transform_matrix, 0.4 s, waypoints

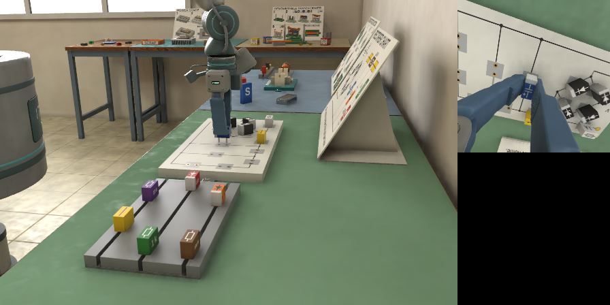R 577 -74 55, 1 1 -100, 53 85 1, 17. Base. Camera 221 -1076 356, 33 89 -32, 94 -35 -2
matrix: -0.845 0.535 0.007 0.577 0.535 0.845 0.009 -0.074 -0.001 0.011 -1.000 0.055; gripper: 0.017
base: 0.000 0.000 0.000

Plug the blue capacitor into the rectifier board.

matrix: -0.846 0.533 0.009 0.576 0.533 0.846 0.008 -0.074 -0.003 0.011 -1.000 0.040; gripper: 0.000
